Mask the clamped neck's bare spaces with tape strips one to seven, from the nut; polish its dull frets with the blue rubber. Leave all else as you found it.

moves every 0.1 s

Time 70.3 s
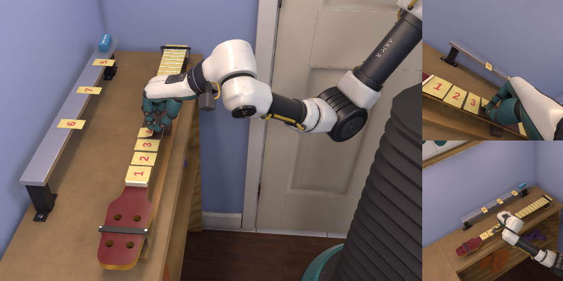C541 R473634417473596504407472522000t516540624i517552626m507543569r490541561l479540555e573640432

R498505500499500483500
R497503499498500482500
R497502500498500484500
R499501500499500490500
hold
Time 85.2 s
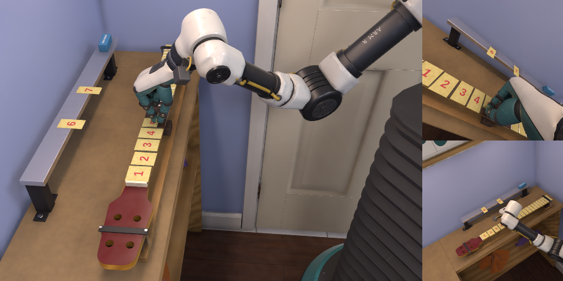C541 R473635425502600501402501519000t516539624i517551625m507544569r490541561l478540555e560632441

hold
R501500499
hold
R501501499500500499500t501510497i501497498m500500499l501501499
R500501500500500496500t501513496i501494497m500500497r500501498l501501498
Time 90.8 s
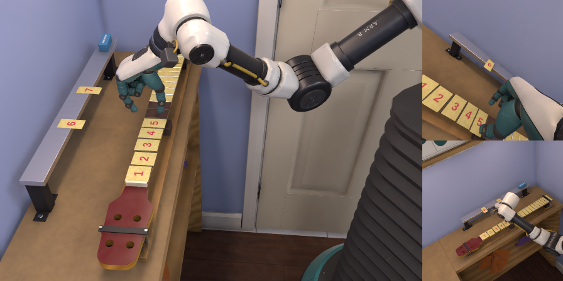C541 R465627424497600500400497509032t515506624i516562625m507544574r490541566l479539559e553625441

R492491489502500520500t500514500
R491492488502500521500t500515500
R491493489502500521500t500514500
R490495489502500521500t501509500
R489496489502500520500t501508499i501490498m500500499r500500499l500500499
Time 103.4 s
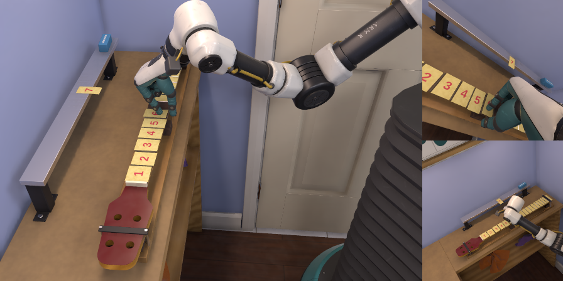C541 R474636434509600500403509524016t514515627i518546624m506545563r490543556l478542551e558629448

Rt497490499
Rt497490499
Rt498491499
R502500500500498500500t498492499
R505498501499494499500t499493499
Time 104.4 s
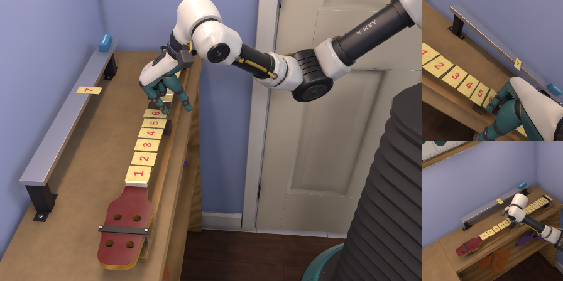C541 R477636434512599499401512509035t509495624i518546624m506545563r490543556l478542551e558629455

hold
R501501500500500500500i500503501
R498498500
R491496501
R482496501
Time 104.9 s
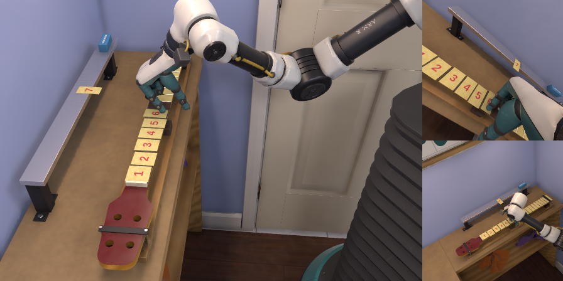C541 R474635435512599499401512509036t509495624i518546624m506545563r490543556l478542551e557629455

R479498501
R483502500
R491504500
R497505500
R500505500
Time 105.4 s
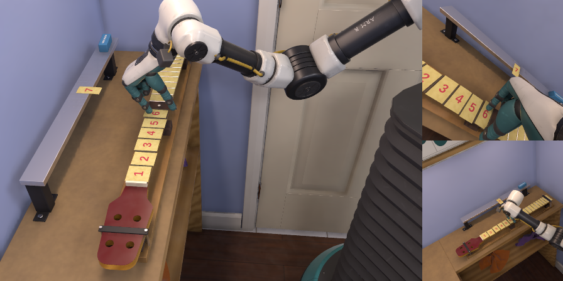C541 R468636435512599499401512509035t509495624i518546624m506545563r490543556l478542551e554625452

hold
R501500500
R502496500i500503501
R502488500
R503481499
R503482499i499502501
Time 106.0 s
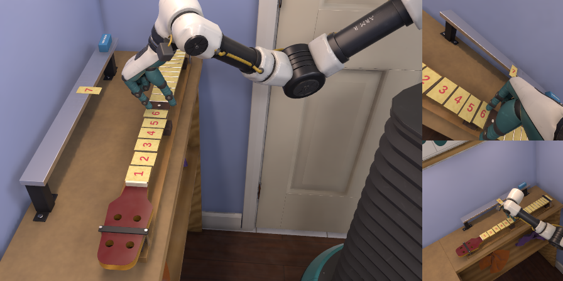C541 R468632435512599499401512509036t509495624i518546624m506545563r490543556l478542551e552624451

hold
hold
hold
hold
R499496501500500505500t506510500i498516501m500499512r500497510l500497508
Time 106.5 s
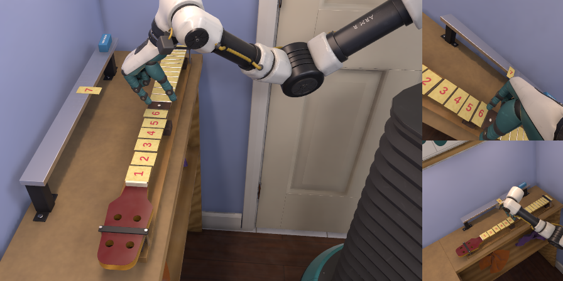C541 R468630435512599499401512509036t509495624i517548625m506545563r490543556l478542552e552623451

R497493502501500511500i498517501
R495491504501500516500t505509500
R494491504502500519500t502509499
R493491505502500520500t500512500
R492492505502500520500t500513500l501500500
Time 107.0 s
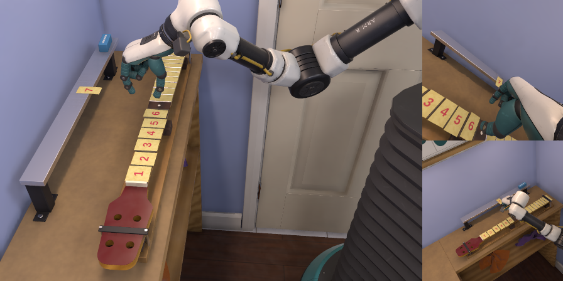C541 R464625437482598502402482508026t515513624i516564625m506544575r490540566l478539559e557628457

R491493506501500521500t500514500
R491494506502500521500t500513500
R490496505502500521500t500504499i500496499m500500499
R489498505502500521500t501514496i502484495m500500497r500501498l500500498
R488501505501500520500t500503499i500497499m500499500r500501500l500500501
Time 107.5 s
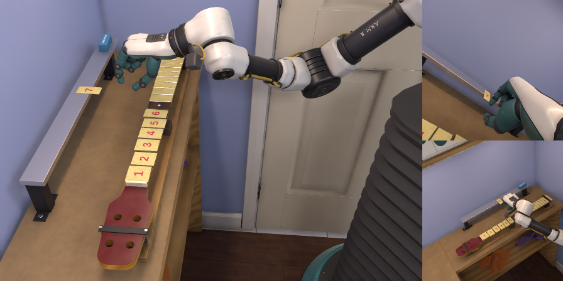C541 R457622441449586505415448507005t515530623i517555623m506544573r490540565l479539559e566633464

R488503505501500521500t501514497i501490497m500499498r500501499l500500499
R488505505502500521500t499497502i498511503m500500501r500500501l500500501
R489507504502500520500t500502500i500501500l500500499
R491508502501500517500t499494502i498510502l500500501
R494507500501500512500i499505501m500500501r500500501
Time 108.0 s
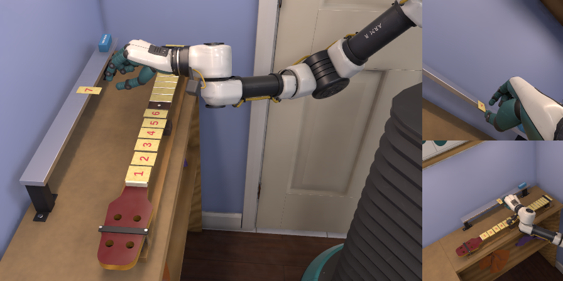C541 R450624443424565506436424506006t515531623i516561624m506544574r490540566l478539559e572637468

R497505500501500507500
hold
hold
hold
hold
R495506500
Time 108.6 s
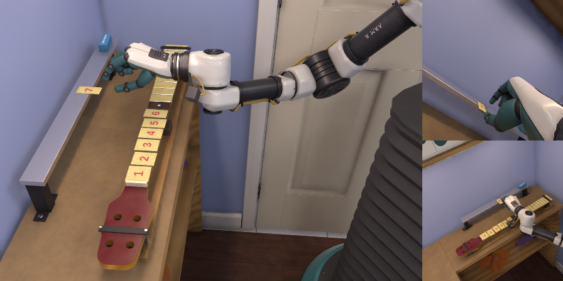C541 R449625443421561507439421505010t515529624i515564625m506544575r490540566l478539560e573637468

R490512501
R486513501
R486509500
R487505500
R490502500
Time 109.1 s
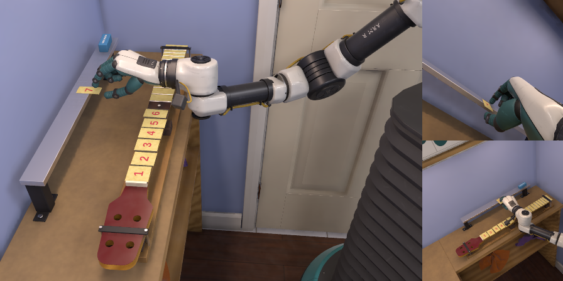C541 R442629444422562507439421505010t515529624i515564625m506544575r490540566l478539560e569635465

R493501500
R496501500
hold
R500500500
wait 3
Rt500505500i500495500
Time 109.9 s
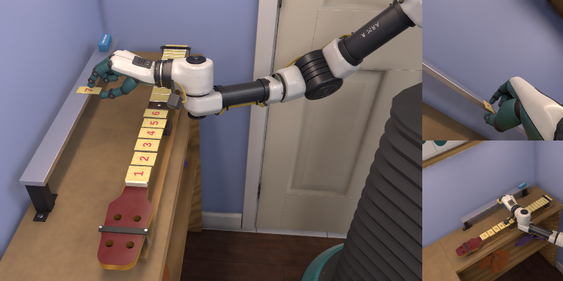C541 R440629444421562507439421505010t515529624i515564625m506544575r490540566l478539560e567634464

hold
hold
Rt500504500i500495500
Rt500504500i500495500
Rt500504500i500495500
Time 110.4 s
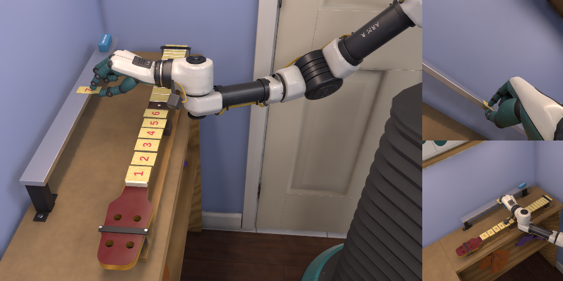C541 R440629444421562507439421505000t515536624i516556626m506544574r490540566l478539560e567634464

Rt500504500i501494500
Rt500504500
R500499499t500504500i500499500
R499496500t501502499i501496498m500500499r500500499
R498494500t501503499i501494498m500500497r500500497l501500498
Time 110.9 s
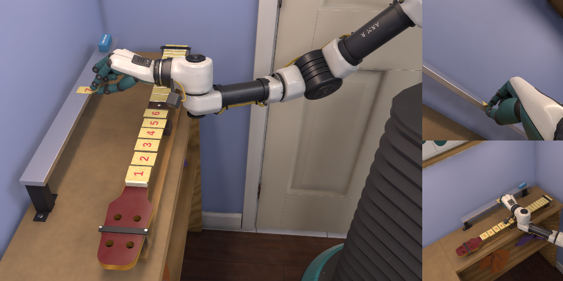C541 R440628444422562507439421505000t515539624i517553626m506544574r490540566l478539560e567634464

R498492500t500504499i501493498
R498491499m500500497r500500497l501500497
R497490500m500500497r500500497
R496490500t501505498i501496499m500500497r500501498l500501498
R496490500r500501498
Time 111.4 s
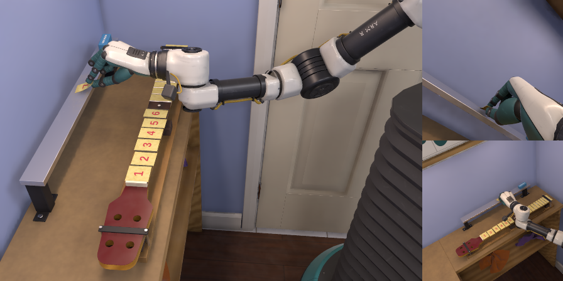C541 R438623444421562507439421505000t515539624i517551626m506544569r490541561l479540556e565633463

R497489500
R499488499
R502487499
R504490499
R504494499
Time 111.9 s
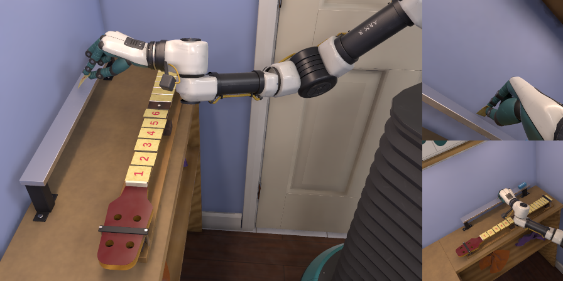C541 R437618444421562507439421505000t515539624i517551626m506544569r490541561l479540556e563632462

hold
hold
R501500500
hold
R503500500
R513499498498501498500
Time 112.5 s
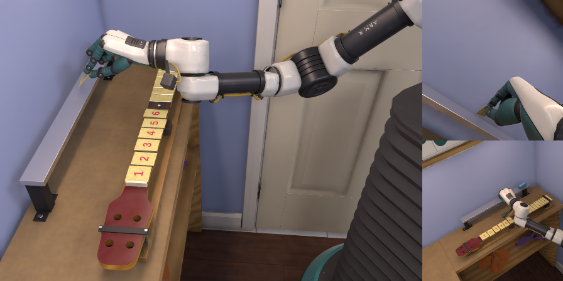C541 R438618444422562507438421506000t515539624i517551626m506544569r490541561l479540556e563632462

R526498498497503497500
R538498497497504495500
R544501497496504494500
R547504497495504494500
R547509497495505493500
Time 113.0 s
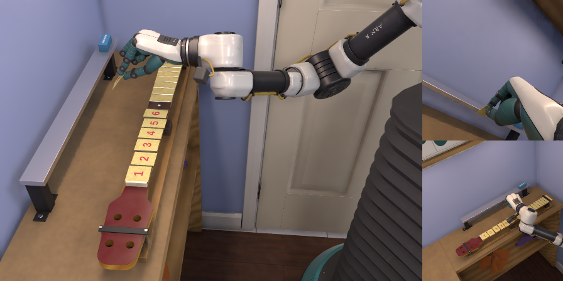C541 R459618443428569507432428515000t515539624i517551626m506544568r490541561l479540556e573637468

R544515497496505493500
R539521497496504494500
R528522498497503495500
R515518499498502496500
R505511499
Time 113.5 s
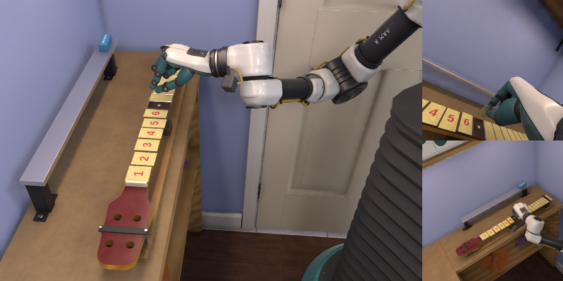C541 R473627442435575507428435523000t515539624i517551626m506544568r490541561l479540556e585642470

hold
hold
hold
R500503499501501502500
R500505499501501503500
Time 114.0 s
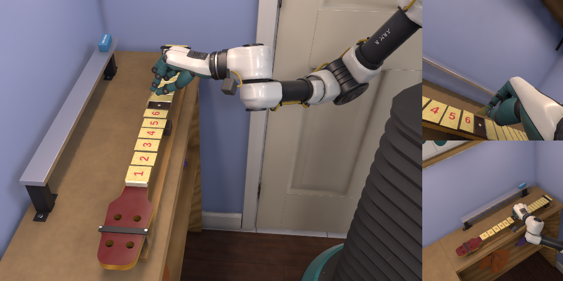C541 R473628442434575508428434523000t515539624i517551626m506544568r490541561l479540556e585642469

R500505499500501496500
R500502499499500488500
R502502498499500485500
R505505499499500485500
R505507499499500485500
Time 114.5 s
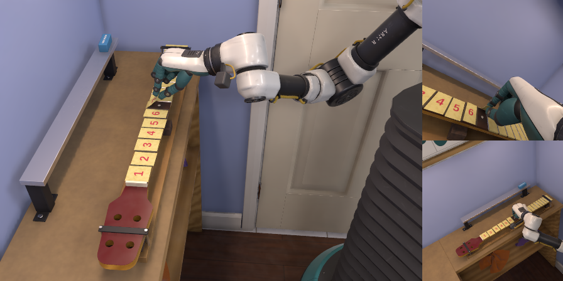C541 R474631442450586507417450525000t515539624i517551626m506544568r490541561l479540556e581641467

R503507499498500484500
R501507499498500483500
R500507500499500483500
R499506500499500483500
R498505500499500483500
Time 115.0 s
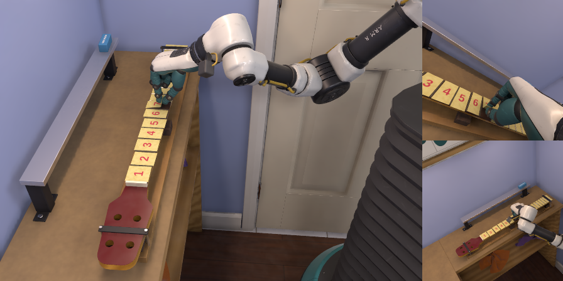C541 R475635442477597504406477525000t515539624i517551626m506544568r490541561l479540556e572637464

R498504500498500483500
R498503500498500483500
R499501499499500489500
R500501499
hold
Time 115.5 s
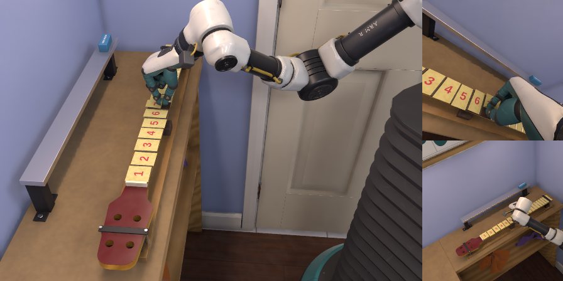C541 R475635442496600502403496526000t515539624i517551626m506544568r490541561l479540556e563632460

hold
R501499500500500505500
R502497499501499509500
R503496499501499512500
R503496499501499512500
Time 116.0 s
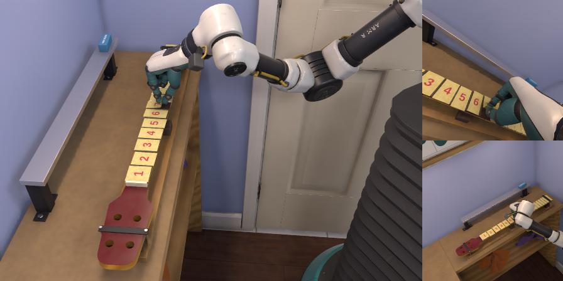C541 R475634442486599503404486525000t515539624i517551626m506544568r490541561l479540556e567634462

R503497499501500511500
R503497499501500511500
R503497499501500514500
R503495499501500516500
R503494499502500517500
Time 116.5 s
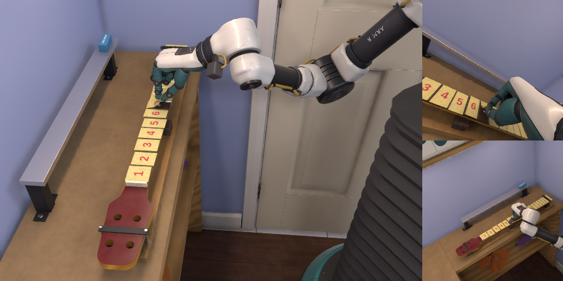C541 R475632442461592505411461524000t515539624i517551626m506544568r490541561l479540556e575639466

R501493499502500517500
R499494499501500515500
R498494500501500514500
R499495500501500515500
R500497500501500516500
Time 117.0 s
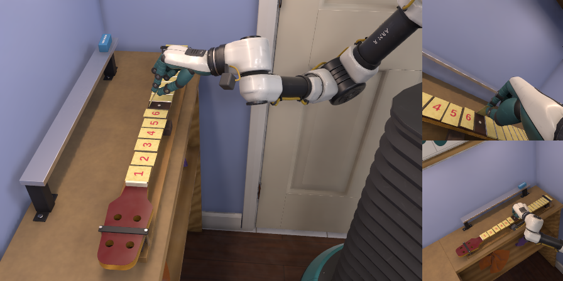C541 R473628442438578507425438523000t515539624i517551626m506544568r490541561l479540556e583642469

R501499499501500511500
hold
hold
hold
R501503500499500499500
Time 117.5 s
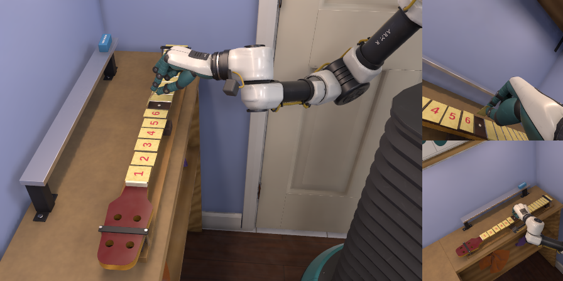C541 R473627442433574507429433523000t515539624i517551626m506544568r490541561l479540556e586643470

R500504500498500496500
R500503500498500491500
R500501500498500487500
R502503499499500485500
R504504498499500486500
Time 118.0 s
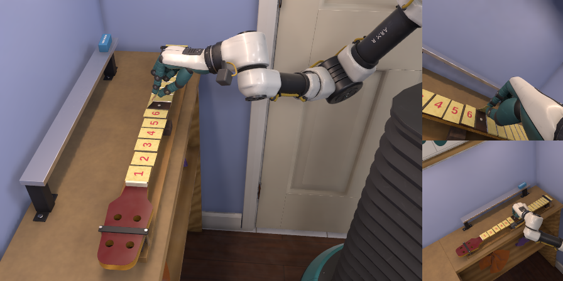C541 R474629442448585505418448525000t515539624i517551626m506544568r490541561l479540556e581641469

R504507498499500485500
R503508499498500484500
R501507500498500483500
R500507500499500483500
R499506500499500483500
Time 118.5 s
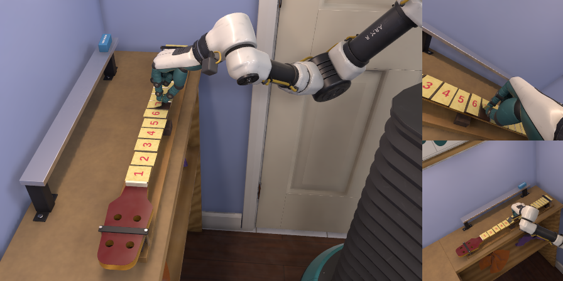C541 R475633442471596502408472525000t515539624i517551626m506544568r490541561l479540556e573637466

R498505499499500483500
R497503500499500482500t502505499l500500499
R497502500499500484500
R498501499499500490500
R500501499
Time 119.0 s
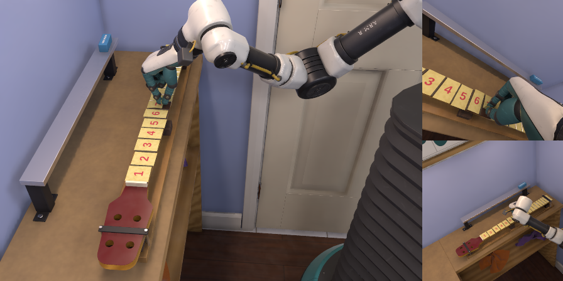C541 R475635442498600500403498526000t515540624i517551626m506544568r490541560l478540555e562631461

hold
hold
hold
R500501499500500497500t502509497i501492497m500500499
R499502499499500493500t502512496i501489496m500500497r500501498l501501498
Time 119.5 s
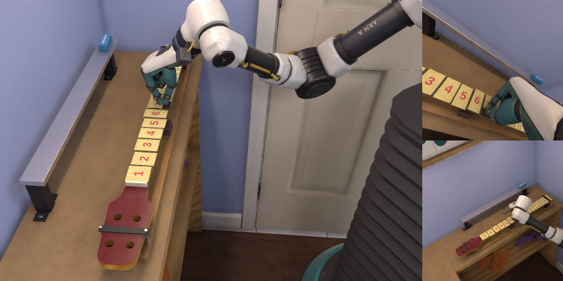C541 R475635442501600500403501526000t515540624i517551626m506544568r490541560l478540555e562631460

R499503499499500492500r500501497
R499504500500500494500t503512496m500500497
Rm500501497r500501498l500501498
R501505500i502489496r500501498
R501505500500500499500
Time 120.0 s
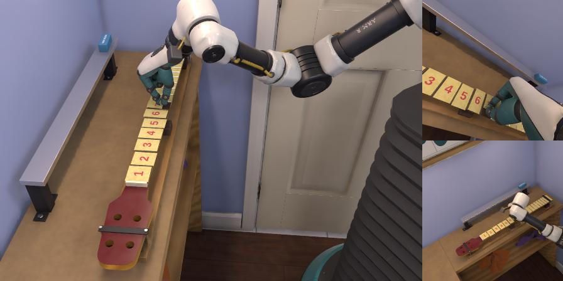C541 R474636442508600499404508526000t515541624i517551625m506545563r490543557l478542551e558629458

hold
hold
R502504499
hold
Rt501496500i500499500l501500500
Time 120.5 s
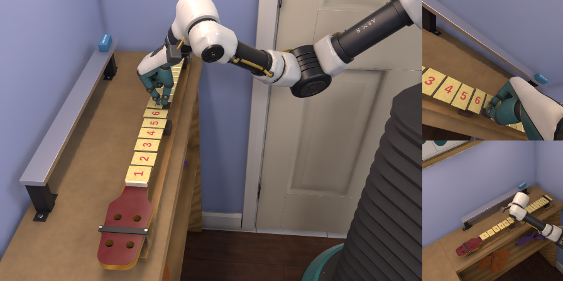C541 R474636442509600499404509526000t515540624i517551625m506545563r490543556l478542551e558629458

Rt500491502
Rt499490502
Rt500490502i500501500
Rt501490501
Rt502489501
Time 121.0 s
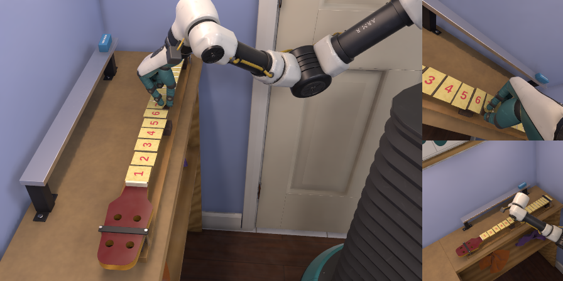C541 R474636442509600499404509526003t514528626i517547624m506545563r490543556l479542551e558629458

Rt502489501
R502502499t501489500
Rt498490500
Rt496490499
Rt496490499
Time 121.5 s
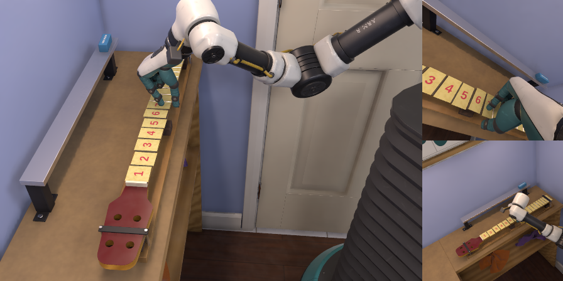C541 R474636442509600499404509526019t513512626i517547624m506545563r490543556l479542551e558629458

Rt497490499
Rt498492499
R502502500500499500500t498494499
R503499500500495499500t499495499
R506497500499491498500
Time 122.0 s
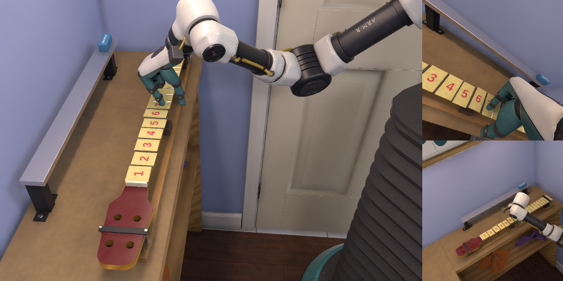C541 R475636442510599499403510521030t510501625i517547624m506545563r490543556l479542551e558629459

R507497499498489498500t499497500
R508500500499489499500t499497500
R506504499499492499500t499497499
R504505499t499496499
hold
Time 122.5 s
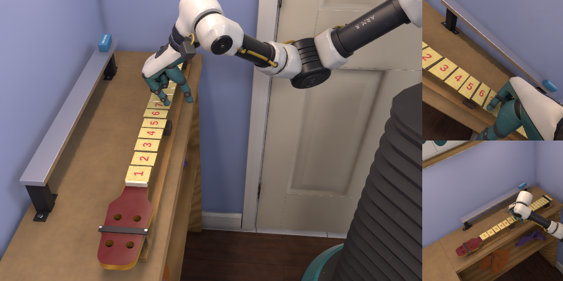C541 R477636442512599499401512508035t509496624i517547624m506545563r490543556l479542551e560628466

Rt500498500
R499499500i499503501
R496496500
R486496501
R479498501
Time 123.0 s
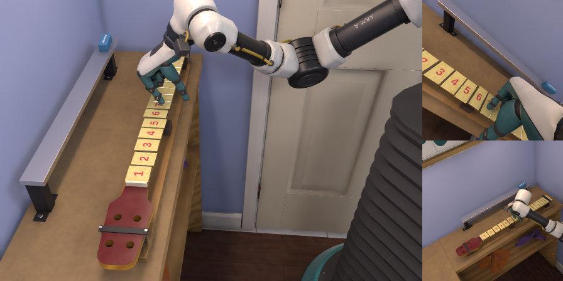C541 R474635442512599499401512508037t509495624i517549625m506545563r490543556l479542551e558626464

R480501501i500501500
R486503500
R494504500
R498505500
hold
